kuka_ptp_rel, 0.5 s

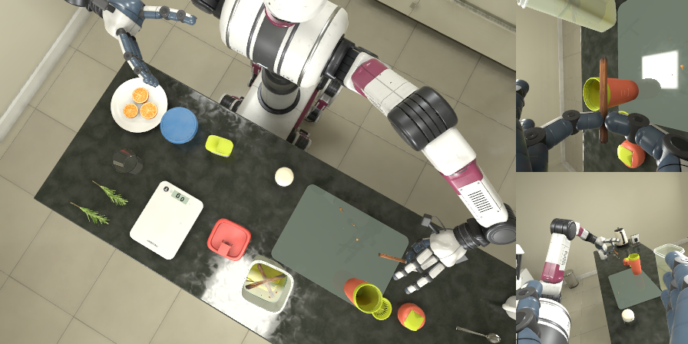R joints 169 71 58 118 4 -43 53, 375 -126 521, 12 99 -7, 97 -13 -23, 126, tips 0 -75 145, 23 74 147, 0 74 147, -23 74 147. L joints 156 20 -67 89 72 -83 -108, 481 595 258, 68 -33 -65, -67 9 -74, 1, tips 0 12 130, 23 -82 143, 0 -7 131, -23 -82 143. Torso joints 191. Camera 590 212 1192, -13 -7 -99, -50 87 0

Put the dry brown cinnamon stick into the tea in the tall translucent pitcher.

R: PTP_REL {A1 0.02, A2 -0.09, A3 0.04, A4 -0.13, A5 0.04, A6 -0.05, A7 0.01}
L: PTP_REL {A1 0.40, A2 -6.61, A3 2.22, A4 -3.98, A5 0.29, A6 -4.53, A7 -21.21}
L: GRIP(0.3)
